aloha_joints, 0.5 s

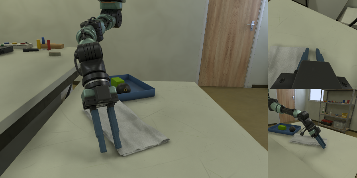R joints 16 79 -85 30 89 -44 -16, 788 62 747, 58 27 -77, 43 -90 1, 24. Torso joints 413. Camera 1189 103 1019, -95 2 -32, 1 100 2
[0.271, 1.375, -1.482, 0.524, 1.560, -0.768, -0.276, 0.30, 0.413]

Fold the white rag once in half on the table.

[0.250, 1.494, -1.487, 0.538, 1.557, -1.062, -0.214, 0.30, 0.413]
